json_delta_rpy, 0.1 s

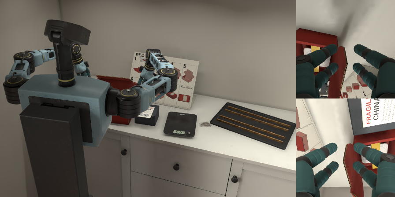R 629 -178 174, 10 25 -96, -97 25 -4, 25, tips 19 -21 131, 19 21 131, -19 20 131, -19 -21 131. L 624 167 172, 10 -24 -97, 97 26 4, 25, tips 19 21 131, 19 -21 131, -19 -21 131, -19 21 131. Base. Camera -941 -511 1056, 84 16 -51, 20 -98 1

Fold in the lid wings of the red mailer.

{"right": {"position": {"x": -0.3, "y": 0.1, "z": -0.5}}, "left": {"position": {"x": -0.2, "y": -0.3, "z": -1.0}}}
